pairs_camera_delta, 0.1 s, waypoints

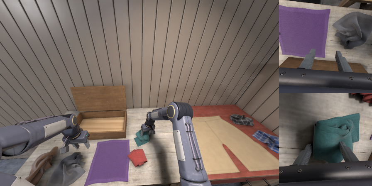R 54 368 832, -20 85 49, -92 1 -38, 70. L -339 318 555, 1 83 56, -100 5 -6, 51. Base. Camera 796, 0 -83 -56

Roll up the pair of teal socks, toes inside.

R: position x=-10 y=+1 z=-4 rotation rx=-0.2 ry=-0.1 rz=-0.4 grip=-40 | L: position x=+0 y=+0 z=+0 rotation rx=+0.0 ry=-0.5 rz=-0.1 | base forward=+0 left=+0 turn_left=+0.0
